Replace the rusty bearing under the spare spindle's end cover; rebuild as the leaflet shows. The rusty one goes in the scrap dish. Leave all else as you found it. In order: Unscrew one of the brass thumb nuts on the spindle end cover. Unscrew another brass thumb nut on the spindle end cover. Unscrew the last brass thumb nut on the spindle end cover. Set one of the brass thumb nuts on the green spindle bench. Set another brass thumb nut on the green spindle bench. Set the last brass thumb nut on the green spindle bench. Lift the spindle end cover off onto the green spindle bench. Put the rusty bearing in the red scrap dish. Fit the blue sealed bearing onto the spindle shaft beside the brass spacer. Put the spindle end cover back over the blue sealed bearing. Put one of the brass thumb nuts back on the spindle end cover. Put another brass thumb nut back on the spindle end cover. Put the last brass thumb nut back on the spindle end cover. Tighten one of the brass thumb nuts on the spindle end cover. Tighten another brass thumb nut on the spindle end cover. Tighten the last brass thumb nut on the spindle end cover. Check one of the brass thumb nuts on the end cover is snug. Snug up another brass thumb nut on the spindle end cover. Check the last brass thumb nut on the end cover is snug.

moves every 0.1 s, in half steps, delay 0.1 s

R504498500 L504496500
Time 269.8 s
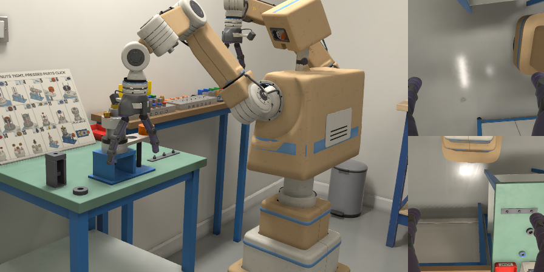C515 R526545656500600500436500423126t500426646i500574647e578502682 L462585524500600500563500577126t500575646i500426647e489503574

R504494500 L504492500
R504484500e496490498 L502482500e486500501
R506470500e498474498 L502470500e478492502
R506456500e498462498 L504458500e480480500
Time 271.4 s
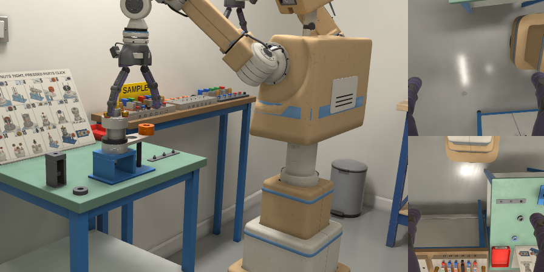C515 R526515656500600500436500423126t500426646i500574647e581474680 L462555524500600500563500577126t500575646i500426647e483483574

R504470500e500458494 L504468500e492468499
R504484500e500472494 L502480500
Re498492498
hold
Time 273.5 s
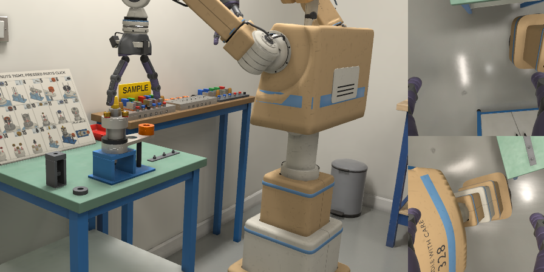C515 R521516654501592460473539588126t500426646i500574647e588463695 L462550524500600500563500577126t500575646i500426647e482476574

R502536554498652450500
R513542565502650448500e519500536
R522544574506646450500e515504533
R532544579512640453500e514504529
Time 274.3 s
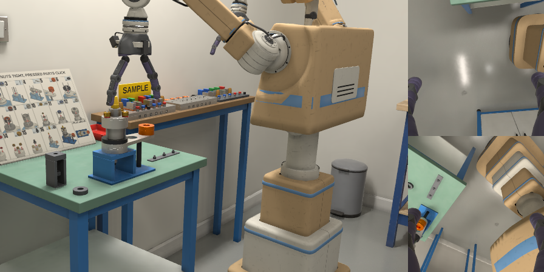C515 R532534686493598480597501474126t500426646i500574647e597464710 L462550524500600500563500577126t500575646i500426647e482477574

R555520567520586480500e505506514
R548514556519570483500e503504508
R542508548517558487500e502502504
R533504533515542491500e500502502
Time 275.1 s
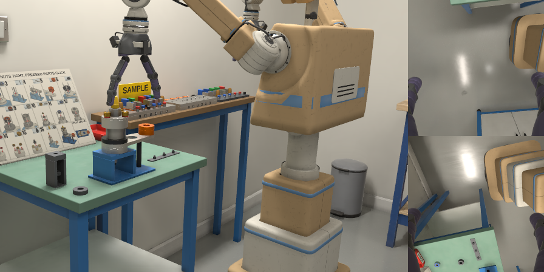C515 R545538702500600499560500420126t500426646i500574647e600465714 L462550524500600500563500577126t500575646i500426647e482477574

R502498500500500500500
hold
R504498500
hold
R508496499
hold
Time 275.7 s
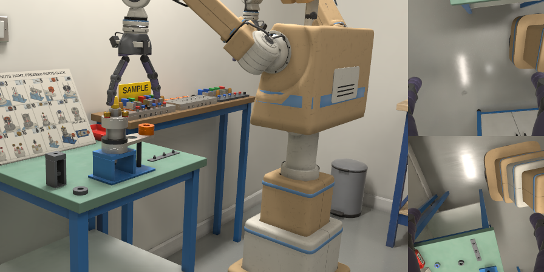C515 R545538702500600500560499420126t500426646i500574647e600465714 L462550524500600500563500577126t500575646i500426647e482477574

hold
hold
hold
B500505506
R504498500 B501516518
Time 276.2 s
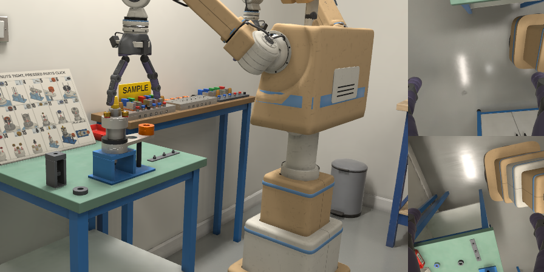C515 R545538702500600500560499420126t500426646i500574647e600465714 L462550524500600500563500577126t500575646i500426647e482477574

L502500496 B502528531
B502538543
B502548555
B502555563
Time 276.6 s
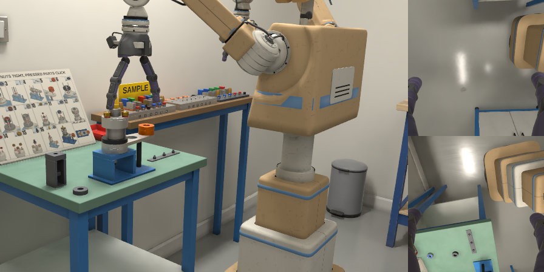C515 R532538690500600499567499425126t500426646i500574647e585465706 L464549507500600499557500583126t500575646i500426647e479477557

B502560569
B501563572
B501564572
B501562570
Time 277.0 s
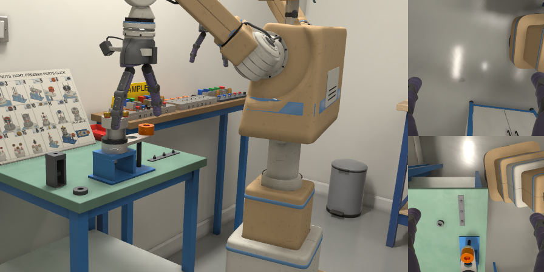C515 R500538653501600500581499442126t500426646i500574647e546465679 L475550459500600500537500593126t500575646i500426647e480477507

B502558566
B502550556
B502541546
B501530534
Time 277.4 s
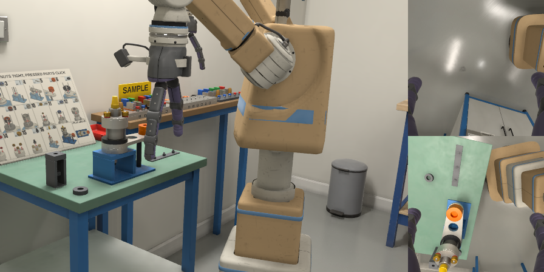C515 R483538622501600500590499456126t500426646i500574647e527465659 L489550426500600500521500598126t500575646i500426647e485476481

B501517520
B502507509
B508502510
B517502521
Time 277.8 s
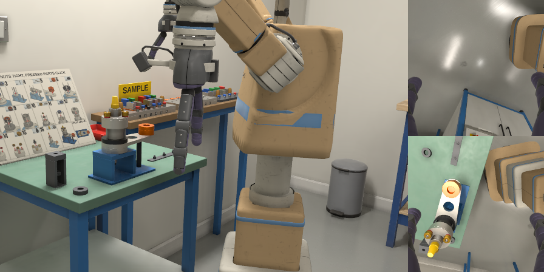C515 R477538609500600500593500463126t500426646i500574647e517465649 L498550414500600500514500599126t500575646i500426647e489476468

B526503533
B533504542
B538506548
B540506551
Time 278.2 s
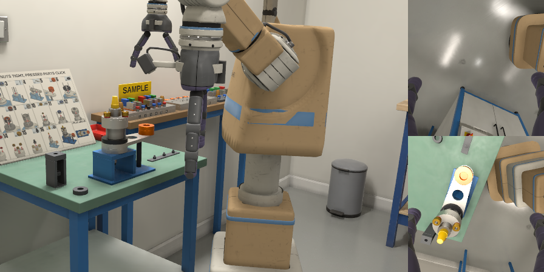C515 R463538602501600500596499471126t500426646i500574647e500465644 L501550410500600500505500600126t500575646i500426647e488477462

B538506548
B535505545
B528504535
B519503523
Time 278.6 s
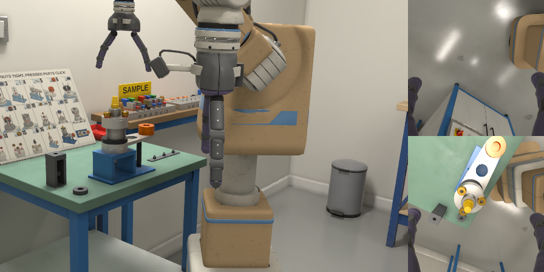C515 R441538586501600500599499486126t500426646i500574647e469465633 L507550402500600500490500600126t500575646i500426647e487477451

B508501510
hold
hold
hold
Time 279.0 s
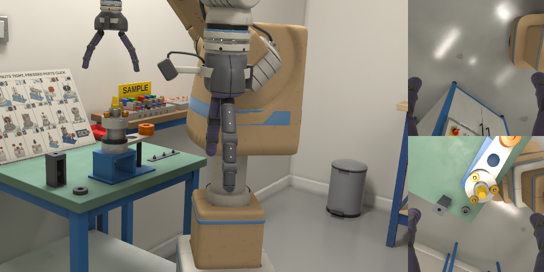C515 R437538583501600500599500489126t500426646i500574647e466464632 L509550401500600500487500599126t500575646i500426647e487476450

hold
hold
hold
hold
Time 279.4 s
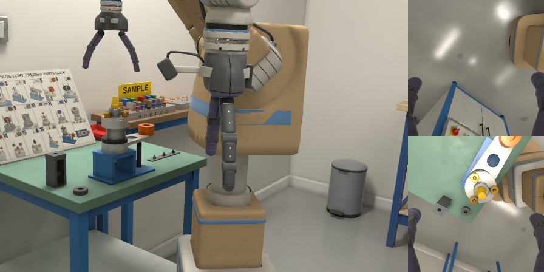C515 R437538583501600500599499489126t500426646i500574647e466465632 L508550401500600500487500599126t500575646i500426647e486477450

R510530503t500505500i500494500e492506505
R516562501t500512500i500488500e481516511
R516576501498498500500t500512500
R514568501t500505501i500495501
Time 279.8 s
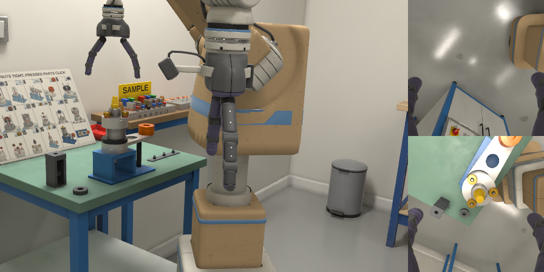C515 R438545583500600500599500489120t500431646i500568647e464466633 L509550401500600500487500599126t500575646i500426647e486477450

R510542503t500517503i500472503
R506514502t500499500i500498500
Rt500498498i500501498
Rt500498499i500501499
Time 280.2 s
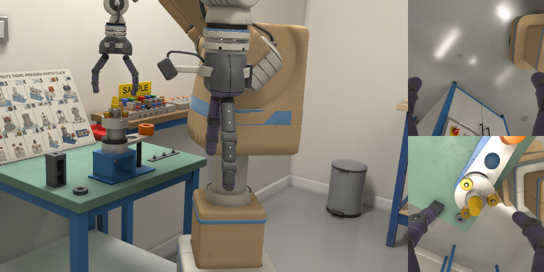C515 R440555583501600500599499490091t500443648i500551649e459470635 L509550401500600500487500599126t500575646i500426647e487477450

Rt500519500i500472498
Rt500500499i500504499
R500498504
R498498504
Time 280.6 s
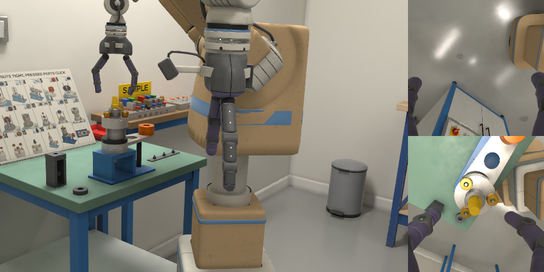C515 R440555583501600499599499490073t500451648i500540648e459470635 L509550401500600500487500599126t500575646i500426647e486477450

hold
Rt500499500
hold
hold
R504520500
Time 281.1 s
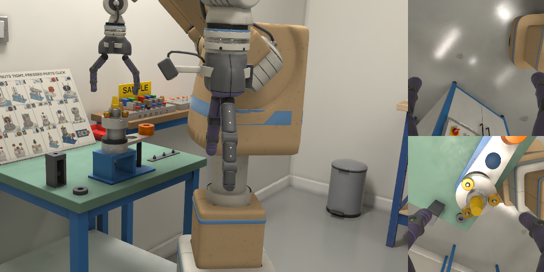C515 R439555583501600499599499490104t500439646i500560647e459470635 L509550401500600500487500599126t500575646i500426647e486477450

R504542500
R502552502
R502550502
R504546502
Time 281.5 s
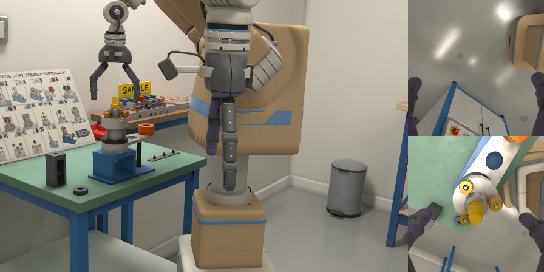C515 R439563583501600500599499490104t500439646i500560647e454476634 L509550401500600500487500599126t500575646i500426647e486477450

R504538502
R504524502
R502506502
hold
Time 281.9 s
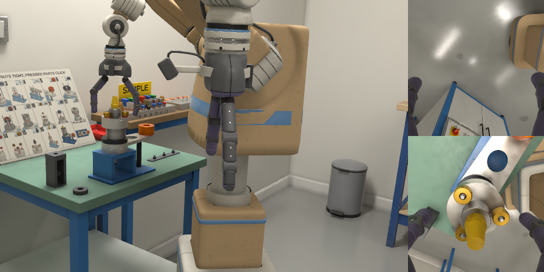C515 R440570583501600500599499490104t500439646i500560647e452479633 L509550401500600500487500599126t500575646i500426647e486477450

hold
R483496485
R466496469
R467498483502500500500e499500468
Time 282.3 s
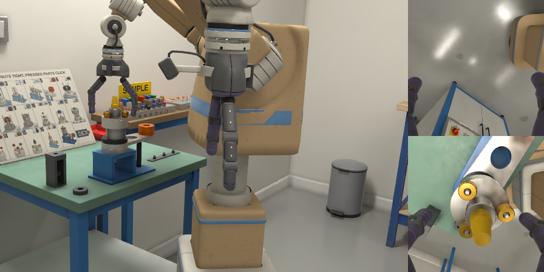C515 R437570580501600499599499490104t500439646i500560647e452479632 L509550401500600500487500599126t500575646i500426647e486477450

R477498508
R492496525
R506498529
R507498533
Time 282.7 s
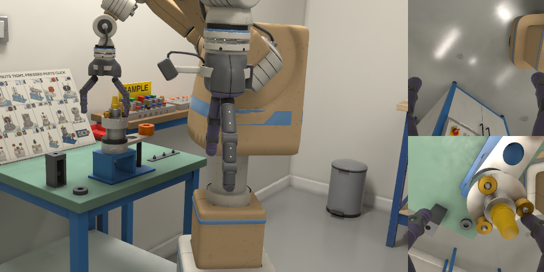C515 R433570581501600500599499489108t500439646i500564646e452479631 L509550401500600500487500599126t500575646i500426647e486477450

R501498536i500495501
R489498531i500492502
R480500518i500489502
R477500508i500487503
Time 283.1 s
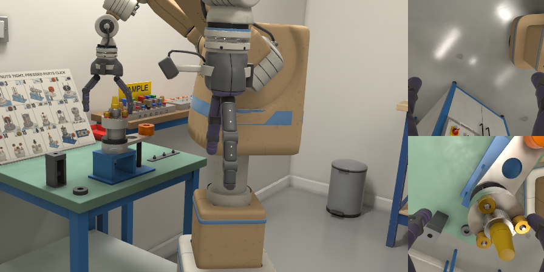C515 R433570587501600500599499489113t500439646i500569645e452479634 L509550401500600500487500599126t500575646i500426647e486477450

R482498505i500485503
R499498512i500484503
R523498518
R546498502i500495501
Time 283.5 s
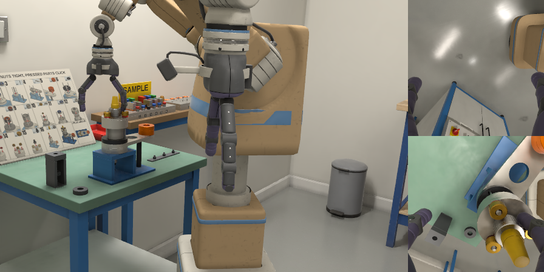C515 R430570588501600500599499490100t500439646i500556647e452479635 L508550401500600500487500599126t500575646i500426647e486477450

R556498474i500504499
R526496448i500507499
R487498441i500507499
R471498468
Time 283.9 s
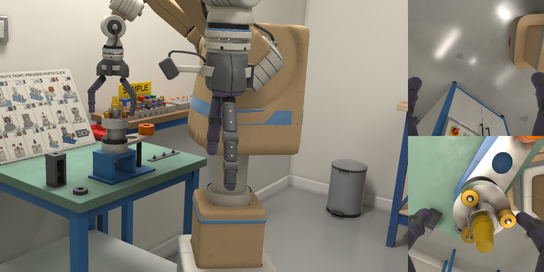C515 R437570581500600500599500490101t500439646i500557647e452478632 L509550401500600500487500599126t500575646i500426647e487477450

R477498506
R492498527e503496518
R506498531e504494520
R507498533e504496520
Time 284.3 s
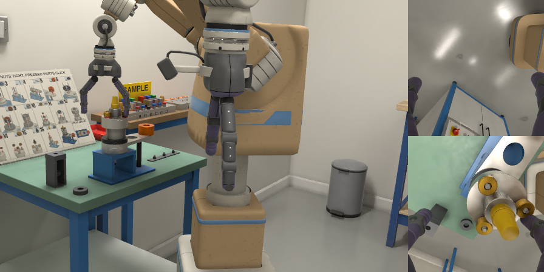C515 R433570581501600500599499489108t500439646i500564646e451479629 L508550401500600500487500599126t500575646i500426647e486477450

R501498536i500495501
R490498529i500492501
R480498518i500489502
R477498508i500488502
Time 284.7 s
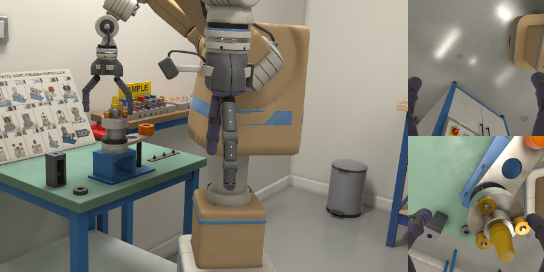C515 R432570587501600500599499489112t500439646i500568645e452479634 L509550401500600500487500599126t500575646i500426647e486477450

R482496503i500486503
R499496510i500486503
R523498518i500493501
R546498502i500496501
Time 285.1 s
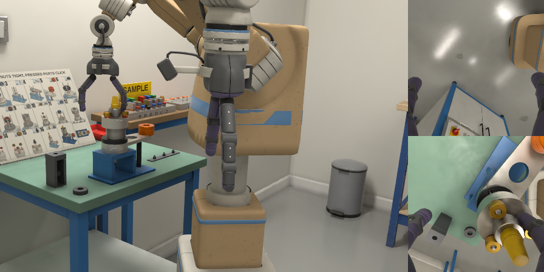C515 R430570588501600500599499490100t500439646i500556647e452479635 L508550401500600500487500599126t500575646i500426647e486477450

R554498474i500504499
R524498448i500506499
R487498439
R472498468
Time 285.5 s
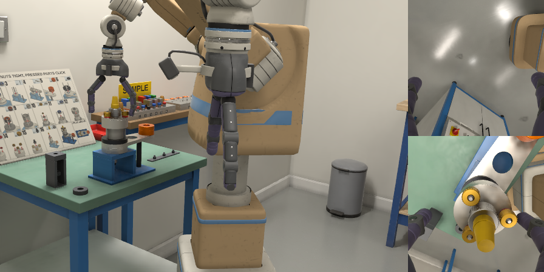C515 R436570580501600501599500490103t500439646i500559647e451479628 L509550401500600500487500599126t500575646i500426647e487477450

R477498506
R492498527i500501500
R506496529
R507498533e506494521
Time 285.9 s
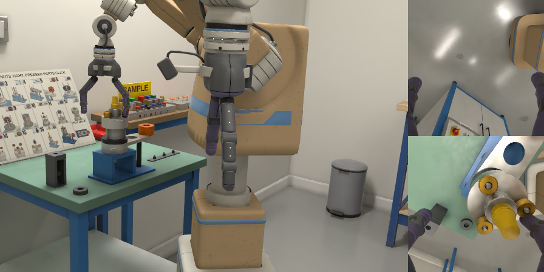C515 R433570580501600500599499489106t500439646i500562646e451479629 L508550401500600500487500599126t500575646i500426647e486477450

R501498538
R491498531i500492502
R482498521i500489502
R477498508i500487503
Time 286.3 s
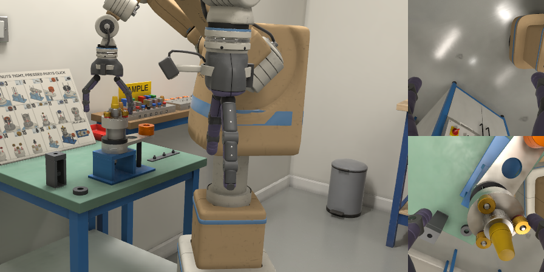C515 R433570586501600500599499489113t500439646i500568645e452479634 L509550401500600500487500599126t500575646i500426647e486477450

R480498504i500486503
R499498510i500485503
R523498518i500490502
R546496504i500496501
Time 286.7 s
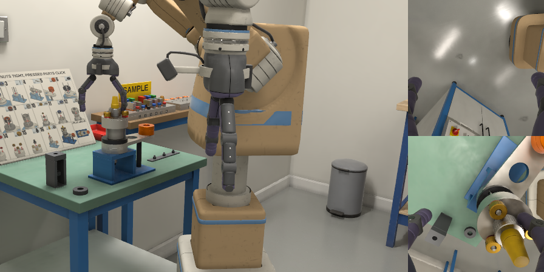C515 R431570588501600500599499490100t500439646i500556647e452479635 L508550401500600500487500599126t500575646i500426647e487477450

R558498483i500504499
R542498479i500507499
hold
R502498500
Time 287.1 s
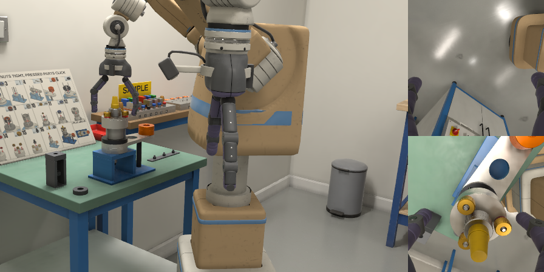C515 R439570586500600500599500490102t500439646i500558647e453478635 L509550401500600500487500599126t500575646i500426647e487477450

hold
R500498498
R486498471
R472498450
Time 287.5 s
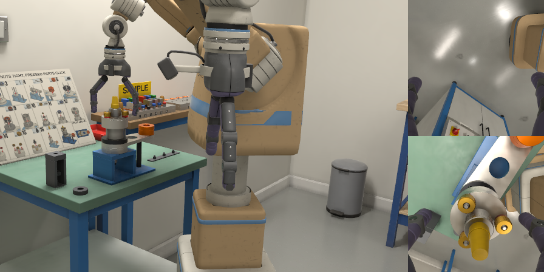C515 R439570585501600500599499489104t500439646i500560647e453478635 L509550401500600500487500599126t500575646i500426647e486477450

R470498470
R478498504
R492498527
R504496530e504494520
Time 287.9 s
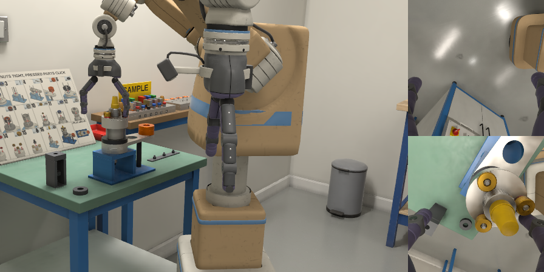C515 R433570580501600500599499489105t500439646i500561647e451479629 L508550401500600500487500599126t500575646i500426647e486477450

R507498533i500499500e506492523
R501498536
R490498529i500491501
R480498518i500489502
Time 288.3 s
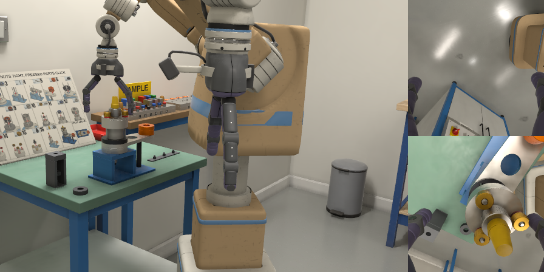C515 R433570586501600500599499489113t500439646i500569645e452478634 L509550401500600500487500599126t500575646i500426647e486477450

R477498508i500487502
R480496504i500485503
R497496510i500484503
R521498518i500491502
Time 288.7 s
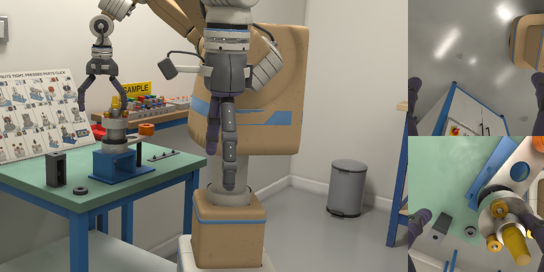C515 R430570588501600500599499490103t500439646i500559646e452479635 L508550401500600500487500599126t500575646i500426647e487477450

R546498502
R554498476i500503500
R524498450i500506499
R489500441i500507499
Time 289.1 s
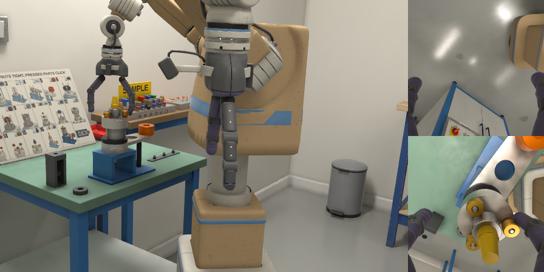C515 R437570585500600500599500490099t500439646i500555648e453478635 L509550401500600500487500599126t500575646i500426647e487477450

R472500468
R477498506
R494498528
R506498529
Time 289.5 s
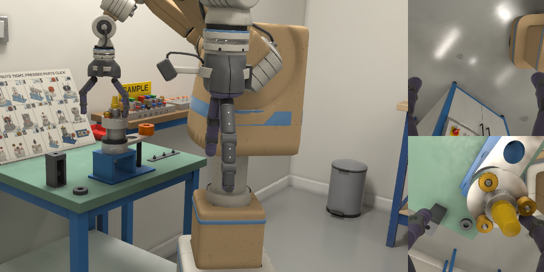C515 R432570580501600500599499489104t500439646i500561647e451479628 L508550401500600500487500599126t500575646i500426647e486477450

R507498533
R501496536i500495501e506494523
R491498531500498500500i500491502e505494514
R482498521i500488502
